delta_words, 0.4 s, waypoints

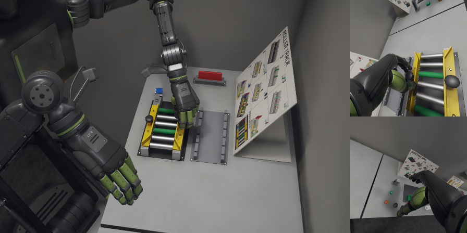R -119 618 459, 0 100 0, 89 0 -47, 96, tips 15 -12 123, 21 106 124, 4 106 125, -13 107 122, -28 104 102. L 28 911 921, -2 100 1, -44 -1 90, 36, tips 15 -21 124, 24 -72 126, 6 -72 125, -10 -40 66, -22 -39 59. Base. Camera 991, 1 70 72, 100 -1 0

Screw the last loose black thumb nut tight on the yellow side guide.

R near 1 tipaway 0 L right 2 near 1 ccw 35 tipright 1 open 1t500500500i500500500m500500500r500500500l500500499 B500500500
